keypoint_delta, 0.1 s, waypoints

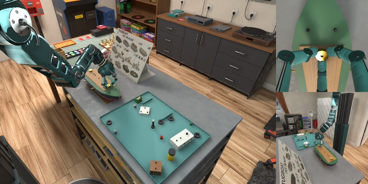R -190 652 884, 0 100 0, -99 0 -15, 18, tips 0 -18 152, 16 9 151, -14 8 151. Base. Camera 1586, 0 63 78, 100 0 0

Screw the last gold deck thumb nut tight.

R501500499481500479518500520t500511495i488493494m514492493 B500500500
